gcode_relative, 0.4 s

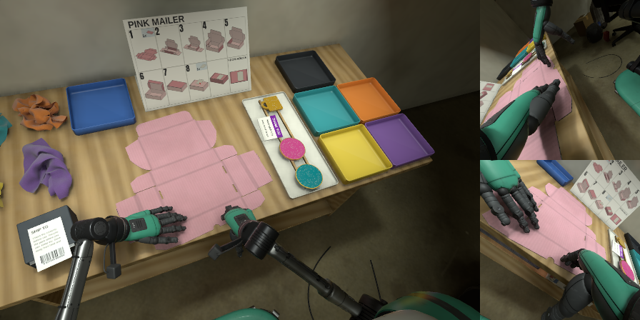R 399 -70 823, -9 -1 -100, 100 1 -9, 96, tips 15 -12 123, 21 106 124, 4 106 125, -12 107 122, -28 104 103. L 463 145 791, 1 -5 -100, -11 99 -5, 24, tips 55 -104 74, 25 -136 105, -2 -150 104, -16 -137 106, -40 -122 86. Base. Camera 182 103 1654, 45 -29 -84, -35 -93 13

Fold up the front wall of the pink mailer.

T1 G91 G1 X14.8 Y-10.0 Z18.7 A0.0 B-0.1 C0.6 S96.0
T1 M100 (middle) -0.8 1.2 0.1
T2 G91 G1 X4.3 Y7.7 Z20.6 A1.5 B1.1 C4.2 S21.9
T2 M100 (index) -0.1 1.6 2.4
T2 M100 (middle) 2.6 0.6 1.4
T2 M100 (ring) 0.1 0.4 0.5
